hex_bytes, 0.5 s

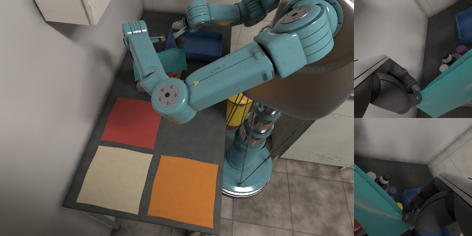R 10 631 763, 1 100 0, -44 1 90, 0, tips 16 41 123, 20 54 124, 3 49 124. L -161 630 680, 0 100 0, 45 0 -89, 2, tips 16 -46 122, 20 -60 125, 4 -66 123. Base. Camera 885, 0 84 54, 100 0 0

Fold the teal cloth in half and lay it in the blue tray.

800800800800800800FFF800800800800800800800800800800800800800800800FFF8008008008008008008008008008ED6E34BB
